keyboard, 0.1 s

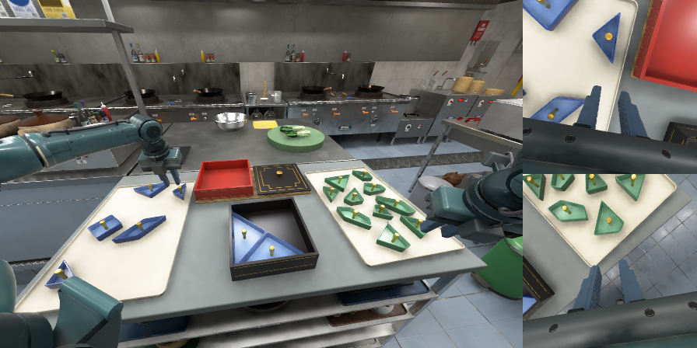R 359 300 252, 15 91 39, 93 0 -36, 25. L -306 367 513, -2 98 21, 99 -1 14, 25. Base. Head 21 33. Camera 1318, 0 55 84, 100 0 0

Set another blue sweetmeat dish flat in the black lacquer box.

L> a24 w14 i1 q7
